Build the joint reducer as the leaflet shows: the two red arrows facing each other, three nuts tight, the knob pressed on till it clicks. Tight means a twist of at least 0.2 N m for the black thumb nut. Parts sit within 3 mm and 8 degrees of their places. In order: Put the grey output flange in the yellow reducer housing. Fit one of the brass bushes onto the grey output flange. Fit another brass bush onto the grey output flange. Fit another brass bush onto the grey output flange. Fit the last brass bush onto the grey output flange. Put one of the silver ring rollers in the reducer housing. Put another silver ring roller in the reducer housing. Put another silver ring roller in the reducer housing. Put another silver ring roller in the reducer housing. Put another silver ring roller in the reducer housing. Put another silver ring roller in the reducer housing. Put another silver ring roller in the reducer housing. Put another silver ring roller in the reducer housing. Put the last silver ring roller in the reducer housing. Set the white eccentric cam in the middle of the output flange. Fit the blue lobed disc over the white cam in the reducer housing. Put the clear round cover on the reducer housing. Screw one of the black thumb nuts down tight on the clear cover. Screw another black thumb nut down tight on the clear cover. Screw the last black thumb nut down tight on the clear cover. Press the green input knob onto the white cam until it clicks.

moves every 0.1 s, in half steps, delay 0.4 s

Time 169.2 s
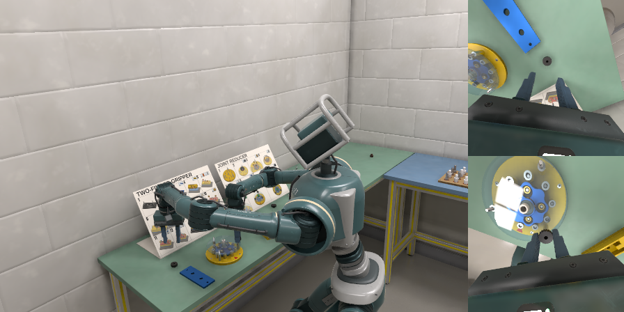C518 R490698584500600500519500598026e531656647 L427687567500600500400500504042e467626503

R500504498500616500500
R500504498500608500500
R500504500500566500500
R500504500500524500500
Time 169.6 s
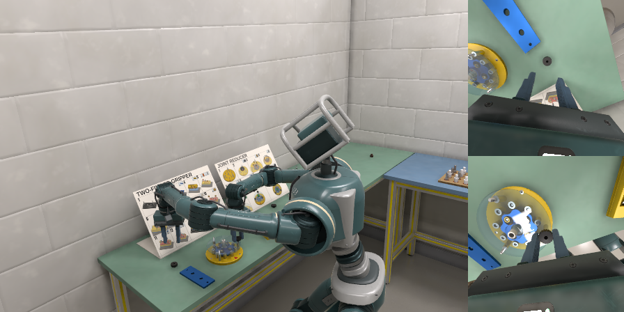C518 R490698584500600500588500548026e531654648 L427687567500600500400500504042e467626503

hold
hold
R500504498500490500510
R500504498500476500508
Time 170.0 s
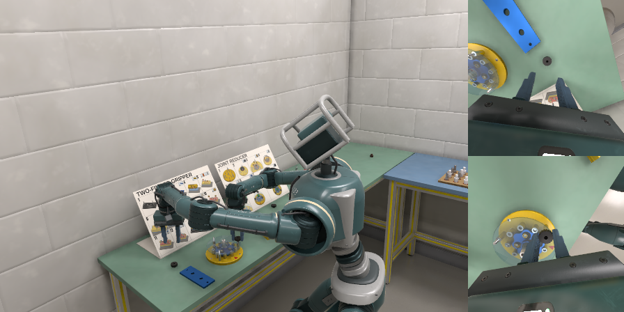C518 R490698584500600500598500478026e531657647 L427687567500600500400500504042e467626503

R500500500500450500500
R500498502500424500500
R500498502500402500500
R500500500500390500500
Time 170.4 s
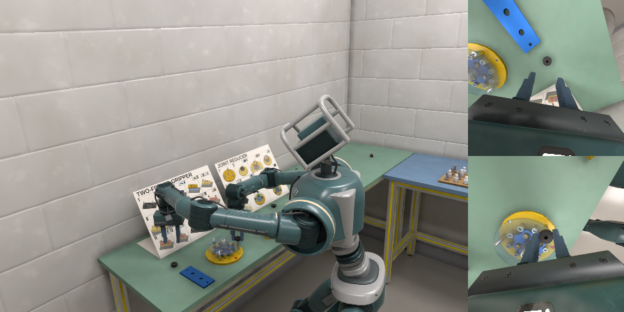C518 R490698584500600500598500478031e531657647 L427687567500600500400500504042e467626503

R500500500500386500500
R500500500500384498500
R500500500500384498500
R500500500498384500500
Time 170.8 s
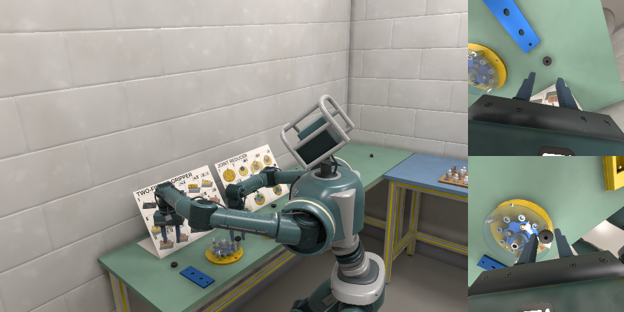C518 R490698584500600500595500532034e531655647 L426687567500600500400500504042e467626503

R500498500498382500500
R500500500500384500500
R500500500500384500500
R500500500500384500500
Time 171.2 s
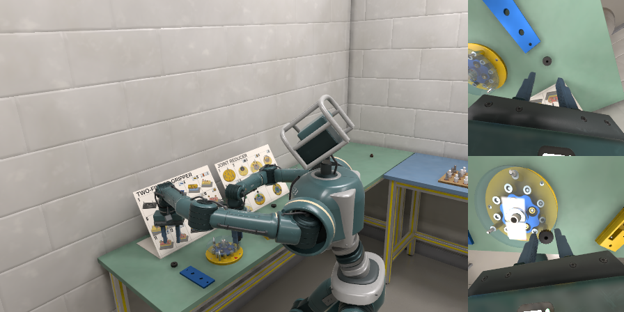C518 R490698584500600500535499594034e530652648 L426687567500600500400500504042e467626503

R500500500500384498500
R500500500500384498500
R498500500498384500500
R500500500498384500500
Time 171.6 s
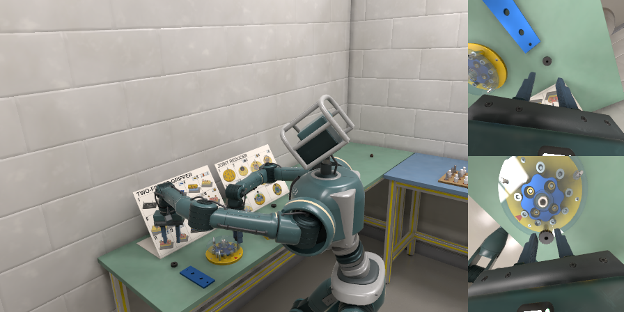C518 R490698584500600500449500586034e530650648 L426687567500600500400500504042e467626503

R500498500500384500500
R500498500500382500500
R500500500500384498500
R500500500500384498500
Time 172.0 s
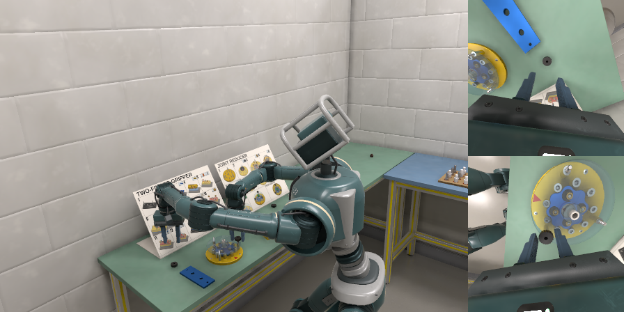C518 R490698584500600500401500514034e530648648 L426687567500600500400500504042e467626503

R500500500500384500500
R500500500500384500500
R500500500500384500500
R500500500500384498500
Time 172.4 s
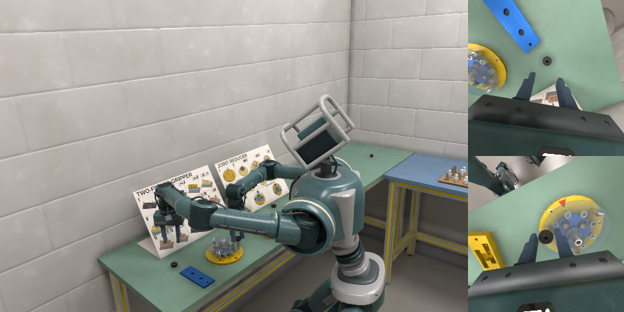C518 R490698584500600500427500432034e530647649 L426687567500600500400500504042e467626503

R500500500500382498500
R500500500500392500500
R500500500500434500500
R500500500500478500500
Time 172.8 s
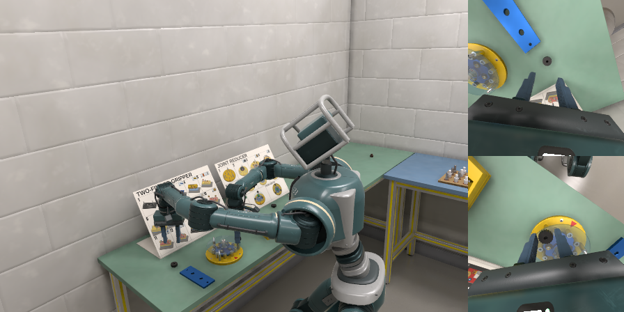C518 R490698584500600500507500400034e530645649 L426687567500600500400500504042e467626503

R500500500
R500500500500500500500
hold
R500500500500502500466
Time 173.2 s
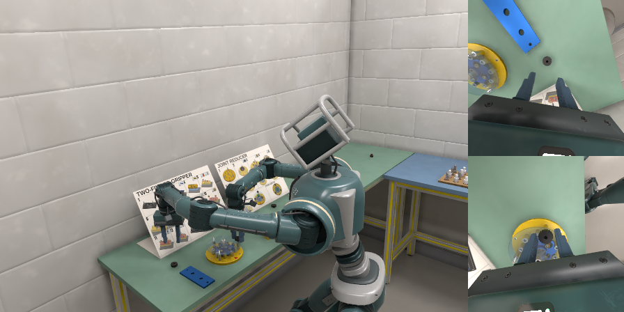C518 R490698584500600500572500431034e530645649 L426687567500600500400500504042e467626503

R500500500500510500500
R500500500500522500500
R500500500500550500500
R500500500500576500500
R500500500500596500500
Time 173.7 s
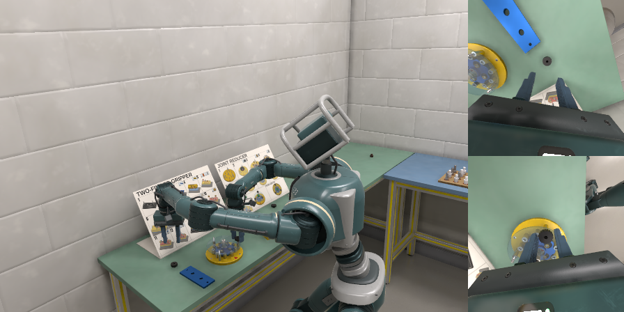C518 R490698584500600500572500431028e530645649 L426687567500600500400500504042e467626503

R500500500500610500500
R502500500500616500500
R502500500500616500500
R502500498500616500500
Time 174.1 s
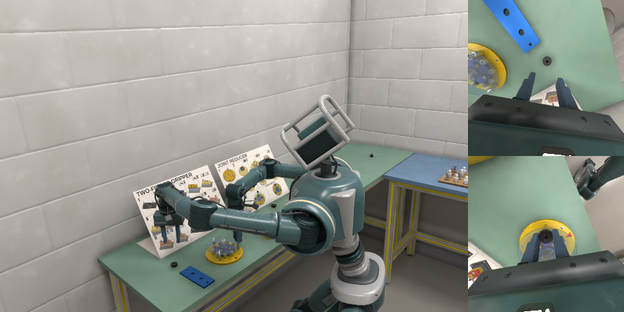C518 R490698584500600500535500406026e530645649 L426687567500600500400500504042e467626503

R500500498500616500500
R500500498502616500500
R500500498502616502500
R500500498502616502500
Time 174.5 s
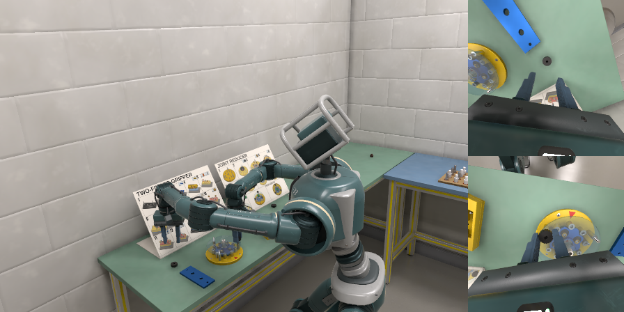C518 R490698584500600500450500413026e530646649 L426687567500600500400500504042e467626503

R500500498500616500500
R500500498500616500500
R500500498500616502500
R500500498500616502500
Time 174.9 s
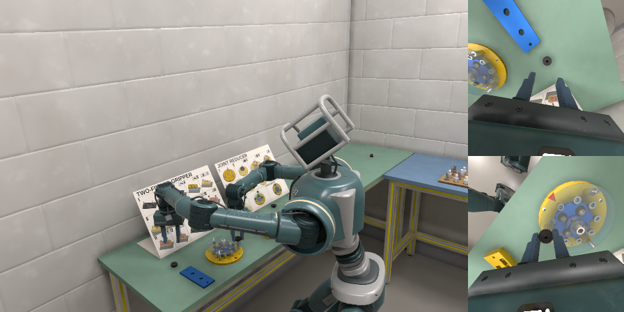C518 R490698585500600500401500485026e530647649 L426687567500600500400500504042e467626503

R500500498500616502500
R498500498500616502500
R498500498502616502500
R498500498502616502500
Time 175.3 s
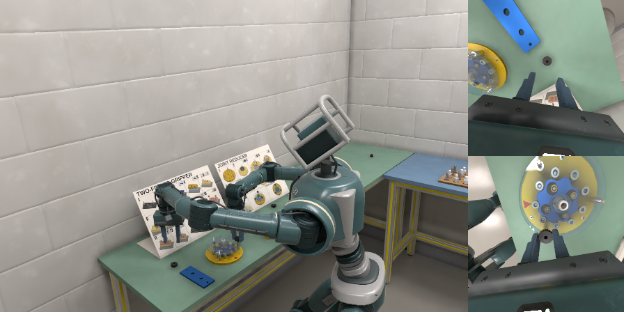C518 R491698584500600500426500567026e530649648 L426687567500600500400500504042e467626503

R498500498502616502500
R498500498502616500500
R498500500500616500500
R498500500502616502500
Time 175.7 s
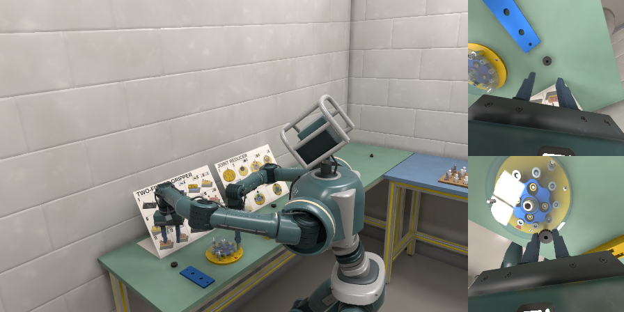C518 R491698584500600500506500600026e530651648 L427687567500600500400500504042e467626503

R500500500502616502500
R500500500500616500500
R500500500500608500500
R500500500500568500500
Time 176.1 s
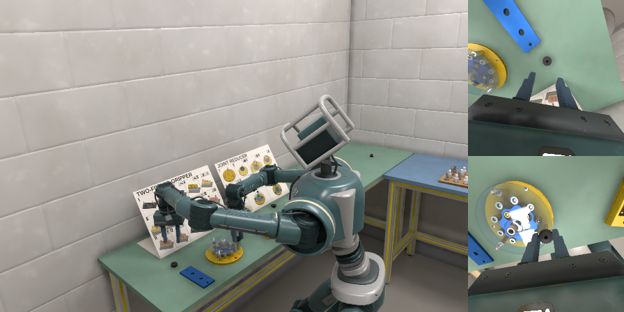C518 R490698584500600500581500558026e531654648 L427687567500600500400500504042e467626503

R500500500500524500500
hold
hold
R500500500500490500510
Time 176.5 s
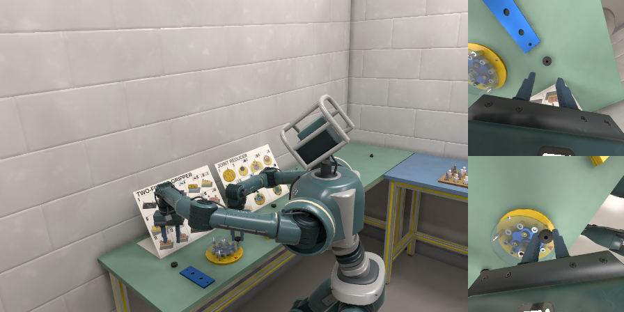C518 R490698584500600500598500481026e531656647 L426687567500600500400500504042e467626503

R500500500500476500508
R500500500500450500500
R500500500500424500500
R500500500500402500500
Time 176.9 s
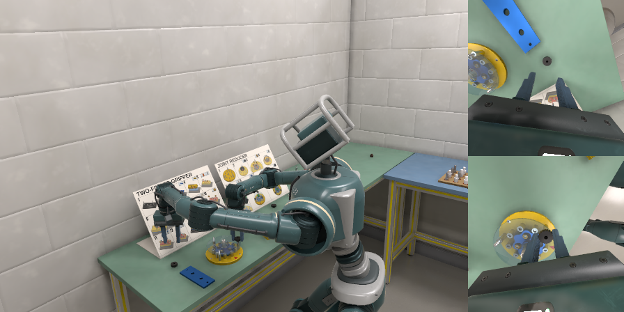C518 R490698584500600500597500477026e531656647 L426687567500600500400500504042e467626503

R500500500500390500500
R500500500500386500500
R500500500500384498500
R500500500498384498500
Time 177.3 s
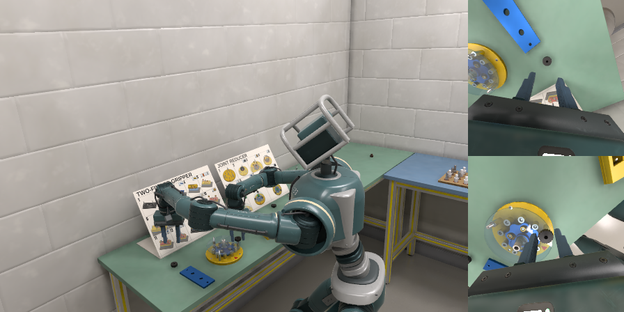C518 R490698584500600500597500523034e530655647 L426687567500600500400500504042e467626503

R500500500498384500500
R500500500500384500500
R500500500500384500500
R500500500498384500500
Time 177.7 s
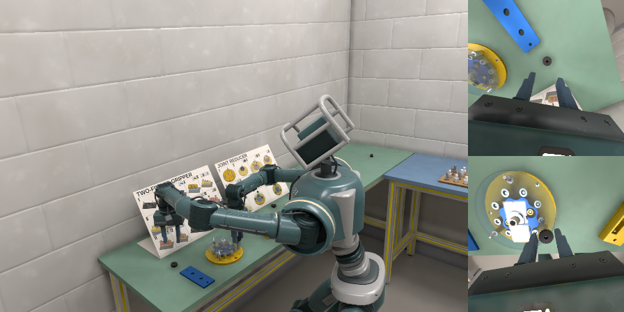C518 R490698584500600500544500590034e530653648 L426687567500600500400500504042e467626503

R500500500498382500500
R500500500500382500500
R500500500500384500500
R500500500500384498500
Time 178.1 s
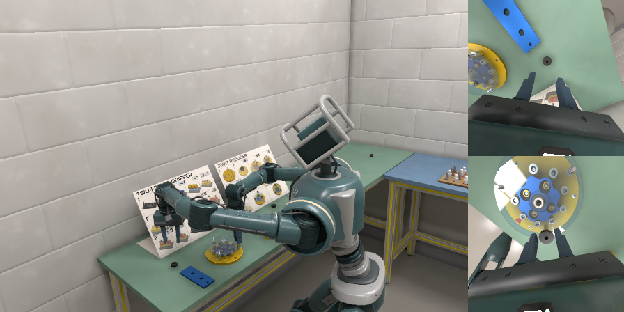C518 R490698584500600500458500591034e530650648 L426687567500600500400500504042e467626503

R500500500500384498500
R500498500500384500500
R500498500498384500500
R500500500500384500500
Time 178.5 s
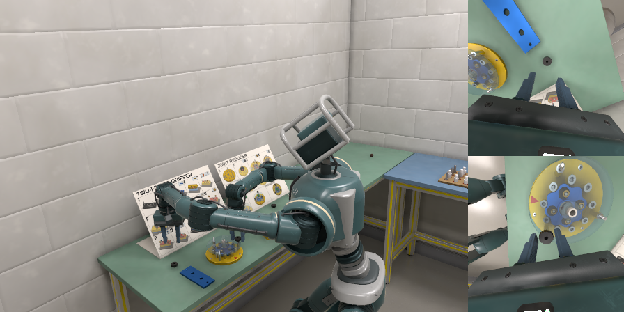C518 R490698584500600500403500524034e530649649 L426687567500600500400500504042e467626503

R500502500500384500500
R500500500500384498500
R500500500500384498500
R500500500500384500500
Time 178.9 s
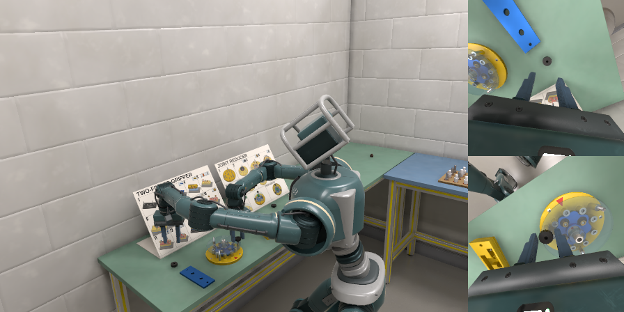C518 R490698584500600500420500439034e530647649 L426687567500600500400500504042e467626503

R500500500498384500500
R500500500500384498500
R500500500500394500500
R500500500500434500500
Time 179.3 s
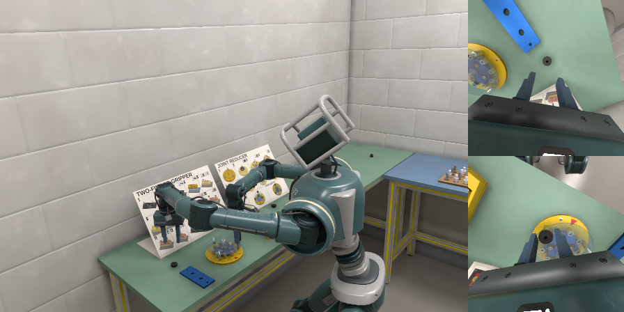C518 R490698584500600500497500400034e530646649 L426687567500600500400500504042e467626503

R500500502500478500500
hold
R500500500500500500500
hold
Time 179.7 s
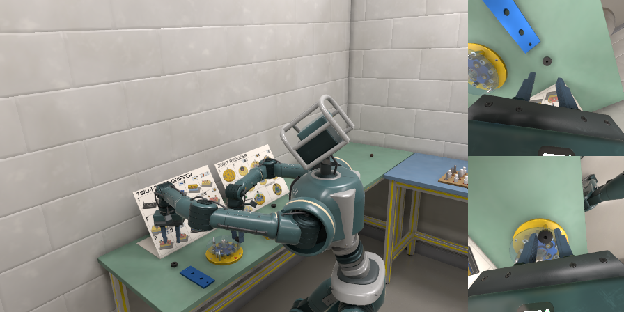C518 R490698584500600500570500429034e530645649 L426687567500600500400500504042e467626503

R500500500500502500466
R500500500500510500500
R500500500500524500500
R500500500500550500500
R500500500500576500500
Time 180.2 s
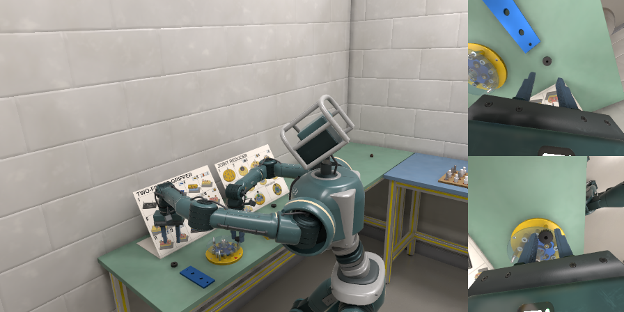C518 R490698584500600500574500432033e530645649 L426687567500600500400500504042e467626503

R500500500500596500500
R500500500500610500500
R500500500502616500500
R500500498502616500500
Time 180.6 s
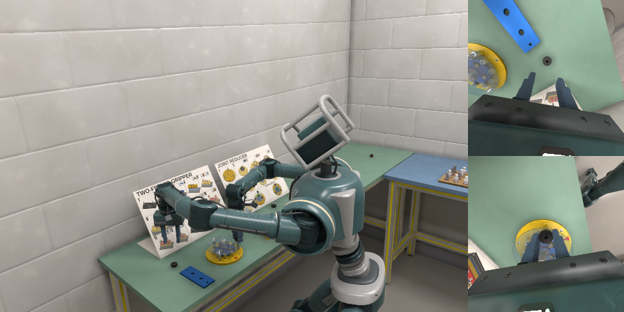C518 R490698584500600500551500414026e530645649 L426687567500600500400500504042e467626503

R500500498502616500500
R500500498502616500500
R500500498500616500500
R500500498500616500500
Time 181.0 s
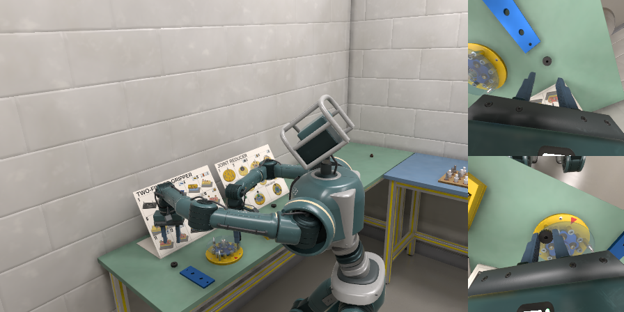C518 R490698584500600500470500405026e530646649 L426687567500600500400500504042e467626503

R500500498500616500500
R500500498502616502500
R500500498502616502500
R500500498500616502500
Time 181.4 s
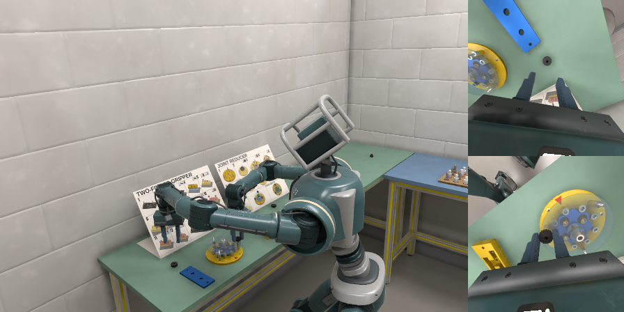C518 R490698584500600500407500463026e530647649 L426687567500600500400500504042e467626503

R500500498500616502500
R500500498500616502500
R500500498500616502500
R500500498502616500500
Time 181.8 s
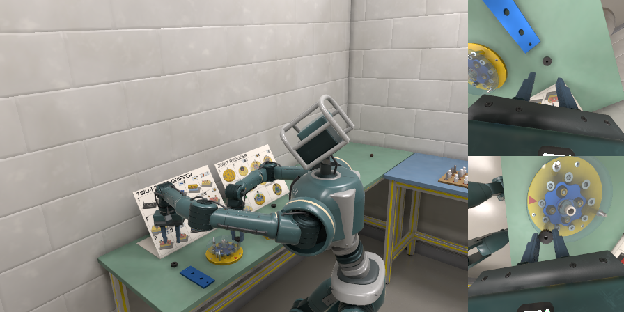C518 R490698584500600500413500549026e530649648 L426687567500600500400500504042e467626503

R500500498502616500500
R500500498502616502500
R500500498502616502500
R500500498500616500500
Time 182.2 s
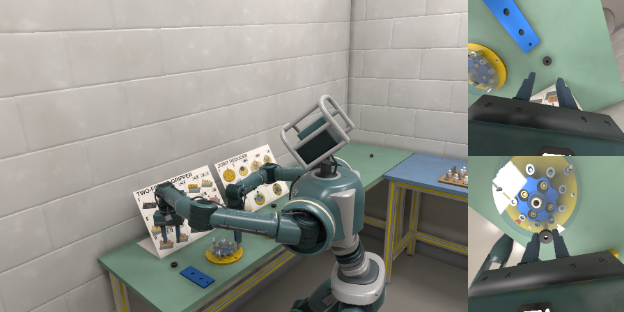C518 R490698584500600500484500599026e530651648 L426687567500600500400500504042e467626503

R500500498500616500500
R500500498500616500500
R500500498500616500500
R500500498500608500500
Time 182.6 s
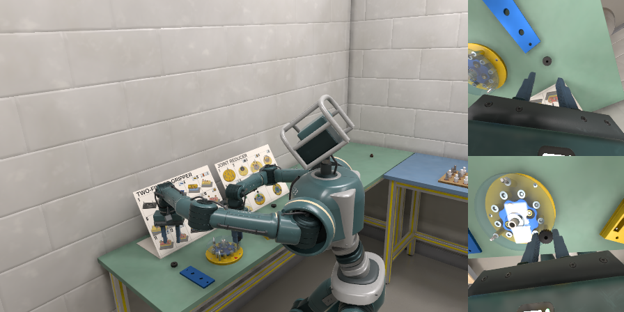C518 R490698584500600500567500575026e530653648 L426687567500600500400500504042e467626503

R500500498500566500500
R500500498500524500500
hold
hold
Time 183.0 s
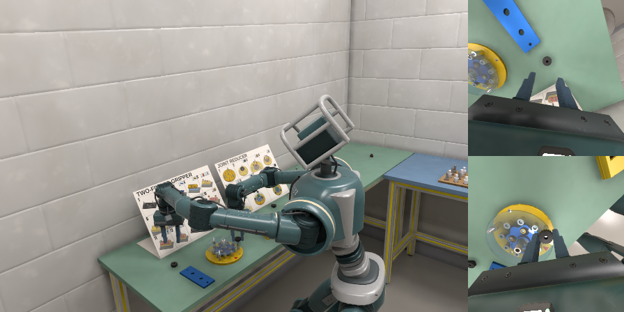C518 R490698584500600500600500496026e531656647 L426687567500600500400500504042e467626503

R500500498500488502510
R500500498500474502508
R500500502500450500500
R500500502500424498500
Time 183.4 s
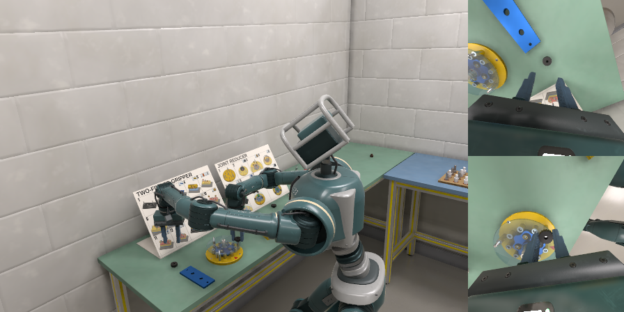C518 R490698584501600500597499476026e531657647 L426687567500600500400500504042e467626503

R500500500500402500500
R500500500500390500500
R500500500500384500500
R500500500500384500500
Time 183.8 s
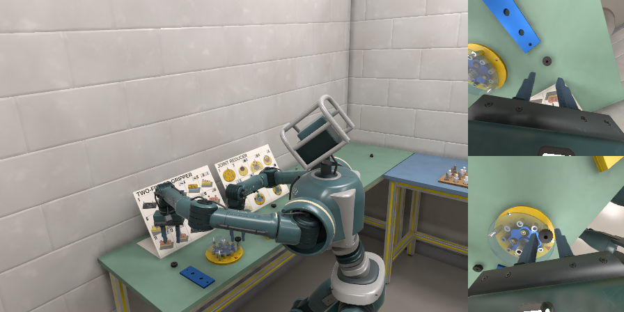C518 R490698584500600500600500504034e531656647 L426687567500600500400500504042e467626503

R500500500500384500500
R500500500500384498500
R500500500500384498500
R500500500498384500500
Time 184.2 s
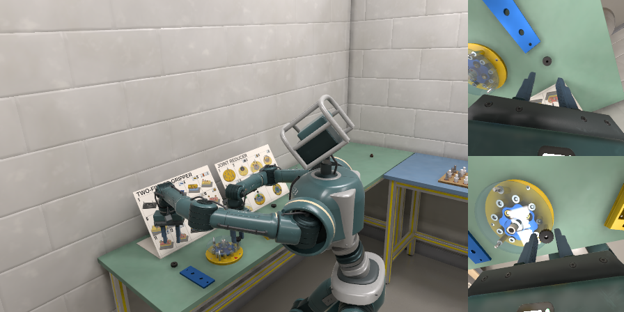C518 R490698584500600500563500578034e530653648 L426687567500600500400500504042e467626503

R500500500498382500500
R500500500500384500500
R500500500500384500500
R500500500500384498500
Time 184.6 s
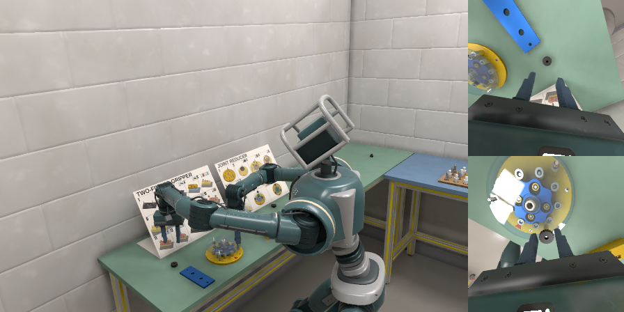C518 R490698584500600500479500598034e530651648 L426687567500600500400500504042e467626503

R500500500500384498500
R500500500498384500500
R500498500498384500500
R500498500500384500500
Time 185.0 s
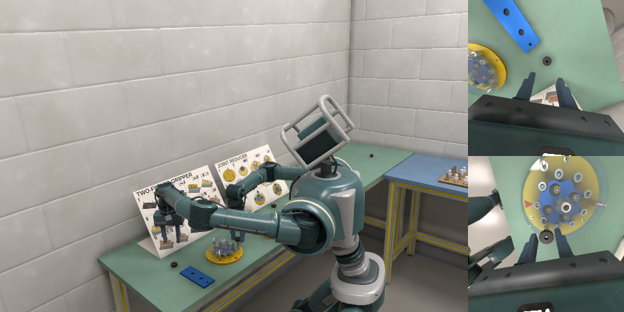C518 R490698584500600500411500545034e530649648 L426687567500600500400500504042e467626503

R500500500500384500500
R500502500500384498500
R500500500500384498500
R500500500500384500500
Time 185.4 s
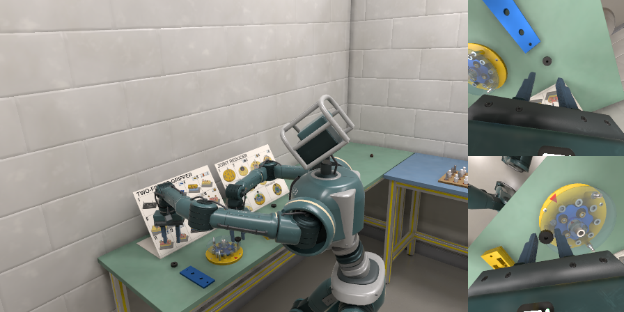C518 R490698584500600500409500459034e530647649 L427687567500600500400500504042e467626503

R500500500500384500500
R500500500500382500500
R500500500500384498500
R500500502500392498500
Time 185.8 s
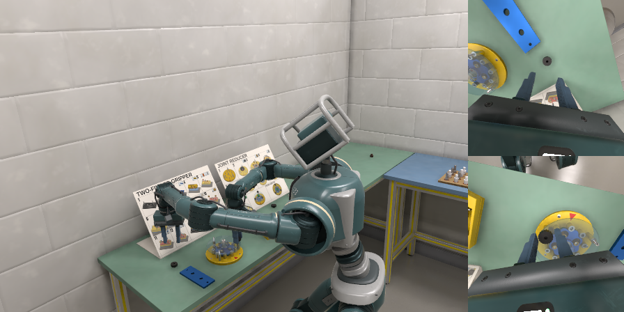C518 R490698584500600500475500403034e530646649 L426687567500600500400500504042e467626503

R500500500500434500500
R500500500500478500500
hold
hold
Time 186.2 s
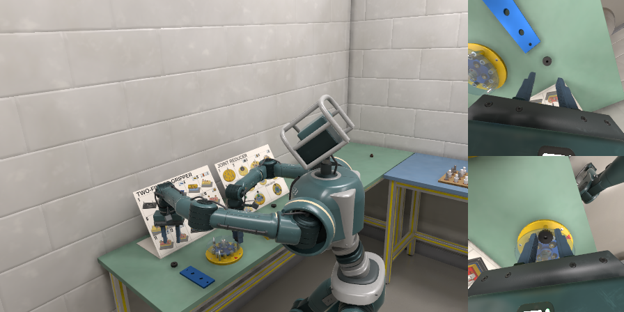C518 R490698584500600500559500419034e530645649 L426687567500600500400500504042e467626503

R500500500500510500466
R500500500500524500500
R500500500500550500500
R500500500500576500500
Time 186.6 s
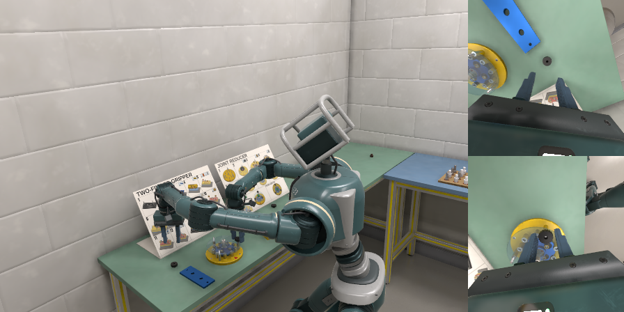C518 R490698584500600500574500432034e530645649 L426687567500600500400500504042e467626503

R500500500500596502500
R500500500500610502500
R500500500500616500500
R500500498500616500500
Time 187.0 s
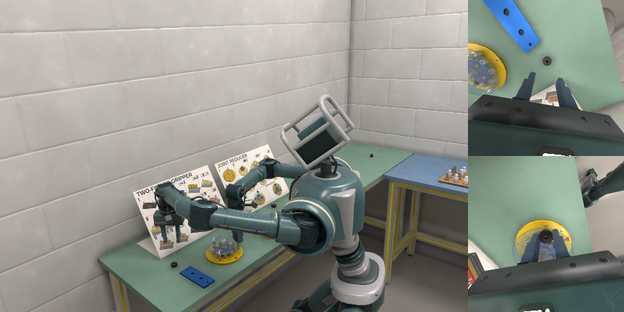C518 R490698584500600500552500414026e530645649 L426687567500600500400500504042e467626503

R500500498500616500500
R500500498500616500500
R500500498502616500500
R500500498502616500500
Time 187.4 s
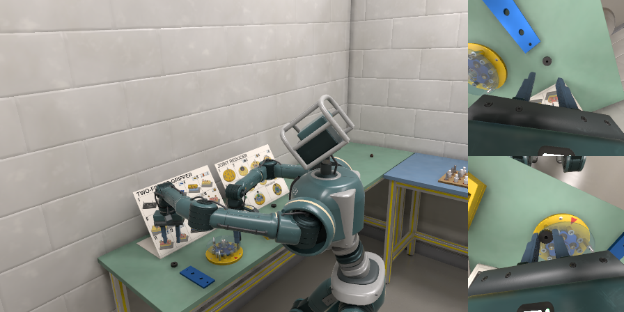C518 R490698584500600500471500404026e530646649 L426687567500600500400500504042e467626503

R500500498500616500500
R500500498500616502500
R500500498500618502500
R500500498500618502500
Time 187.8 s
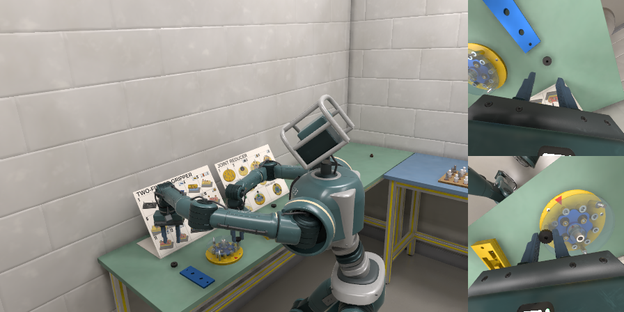C518 R490698584500600500407500463026e530647649 L427687567500600500400500504042e467626503

R500500498500616502500
R500500498500616502500
R500500498502616502500
R500500498502616500500
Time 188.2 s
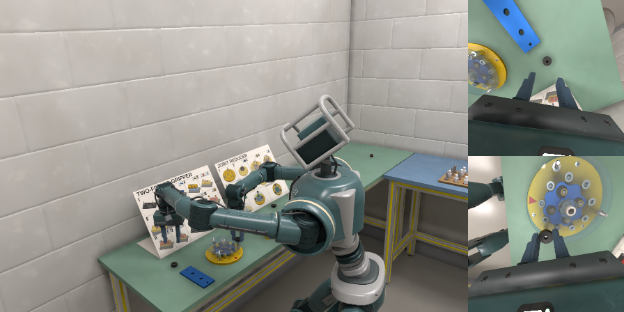C518 R490698584500600500413500549026e530649648 L426687567500600500400500504042e467626503

R500500498500616500500
R500500498502616502500
R500500498502616500500
R500500498500616500500
